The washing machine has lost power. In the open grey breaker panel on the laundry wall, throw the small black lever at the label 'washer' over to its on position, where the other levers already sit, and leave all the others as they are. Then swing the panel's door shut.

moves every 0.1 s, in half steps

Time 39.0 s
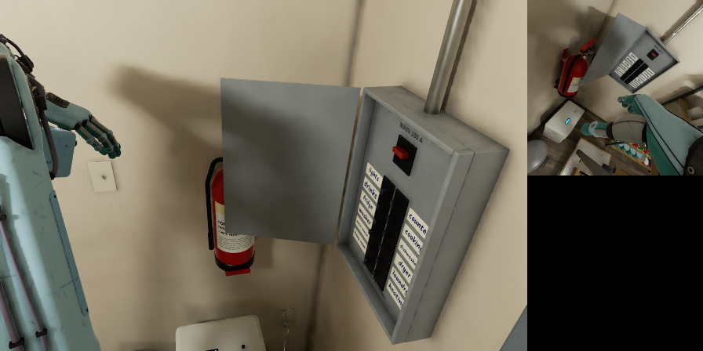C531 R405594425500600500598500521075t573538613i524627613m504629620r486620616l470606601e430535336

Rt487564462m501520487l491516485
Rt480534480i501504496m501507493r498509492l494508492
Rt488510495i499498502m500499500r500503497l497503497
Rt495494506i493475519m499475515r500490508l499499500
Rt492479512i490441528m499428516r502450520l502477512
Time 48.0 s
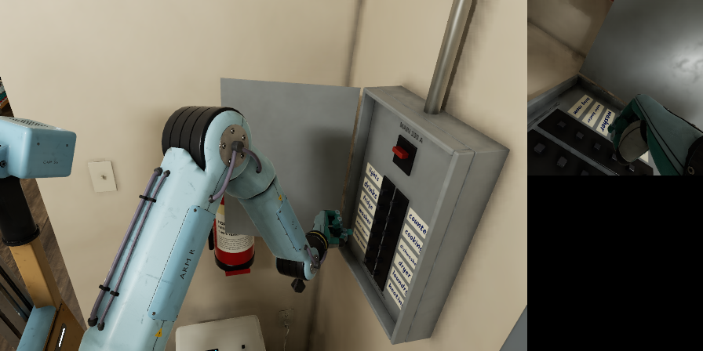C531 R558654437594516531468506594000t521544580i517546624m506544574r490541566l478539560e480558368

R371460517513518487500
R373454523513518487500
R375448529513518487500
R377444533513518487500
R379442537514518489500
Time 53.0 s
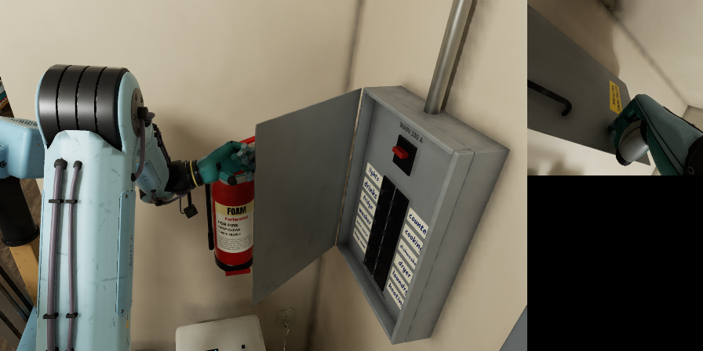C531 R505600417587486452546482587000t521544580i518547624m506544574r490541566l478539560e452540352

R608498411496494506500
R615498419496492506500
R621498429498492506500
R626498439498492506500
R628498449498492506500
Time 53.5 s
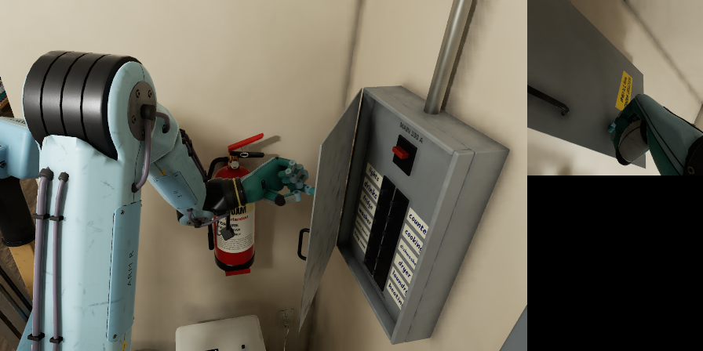C531 R530600401589488457542485590000t521544580i518548625m506544574r490541566l478539560e460534338

R628498457496490506500
R621498467496490504500
R611498477498490504500
R595496486498490504500
R580498493498492504500
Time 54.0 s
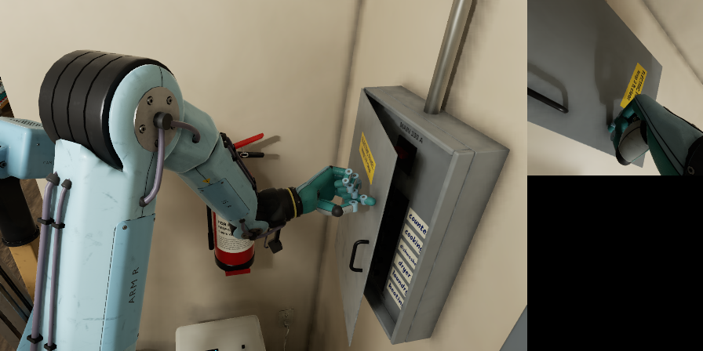C531 R556600394592491463536488593000t521544580i518548625m506544574r490541566l478539560e467533333

R564498495498494502500
R552498500498494502500
R542498500
R536496500500496502500
R532498503500496502500
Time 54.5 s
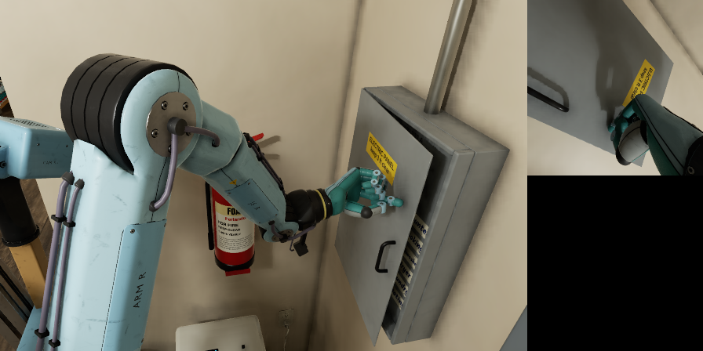C531 R568600394594492466533490594000t521544580i518548625m506544574r490541566l478539560e471534333

R532498503500496502500
R532500503498496502500
R530498503
R520498501
R510498500500498500500
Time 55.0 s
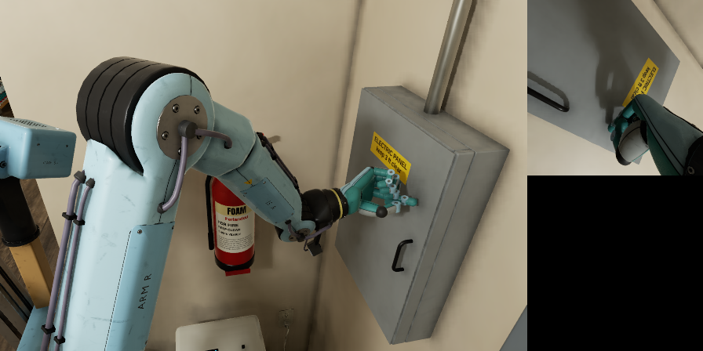C531 R575600395595493468531491595000t521544580i518548625m506544574r490541566l478539560e473534334

hold
hold
hold
R470496497
R440496497
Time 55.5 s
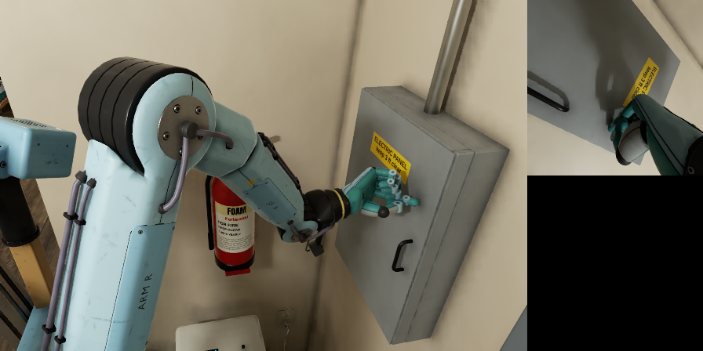C531 R574600395595493469530491595000t521544580i518548625m506544574r490541566l478539560e473534334

R406496496
R392496495
R384496493
R384496491500500500500
R396498492
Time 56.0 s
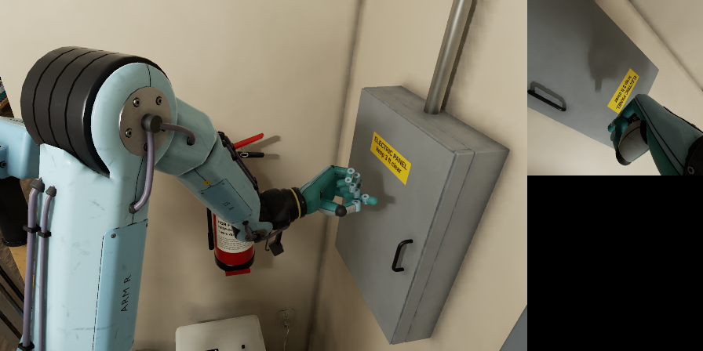C531 R552599394595493470530491595000t521544580i518548625m506544574r490541566l478539560e465531327

R414498492
R446498494
R474498497
hold
hold
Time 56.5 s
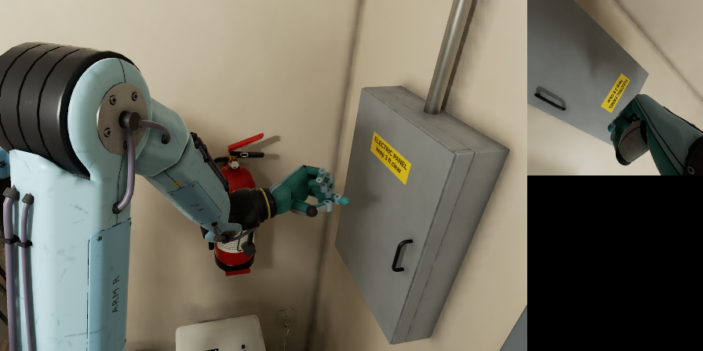C531 R541599393595493469530491595000t521544580i518548625m506544574r490541566l478539560e461529325

hold
hold
hold
R498498498
hold
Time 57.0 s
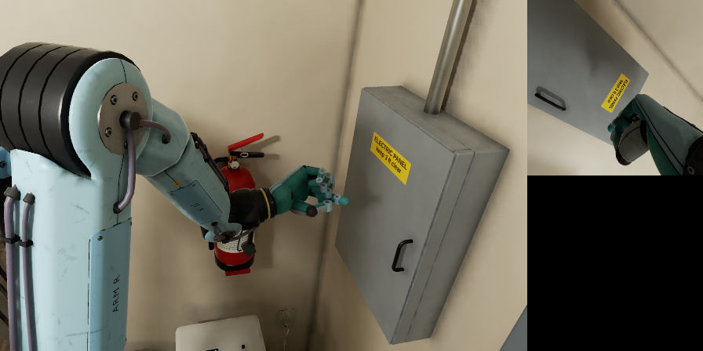C531 R541599393595493469530491595000t521544580i518548625m506544574r490541566l478539560e461529325

hold
hold
hold
hold
hold
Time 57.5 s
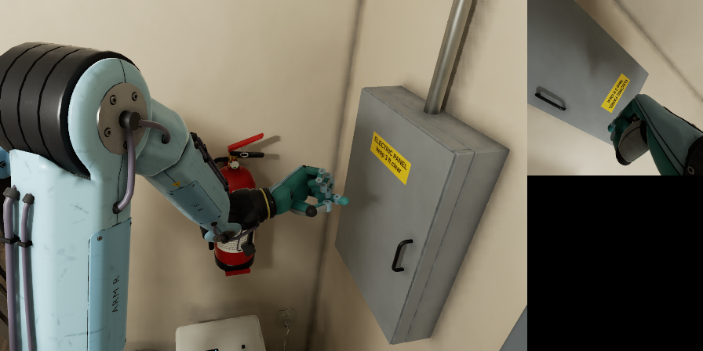C531 R541599393595493469530491595000t521544580i518548625m506544574r490541566l478539560e461529325

hold
hold
hold
hold
hold
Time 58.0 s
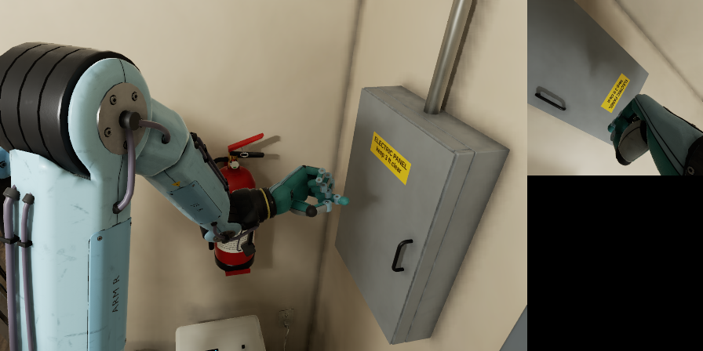C531 R541599393595493469530491595000t521544580i518548625m506544574r490541566l478539560e461529325

done
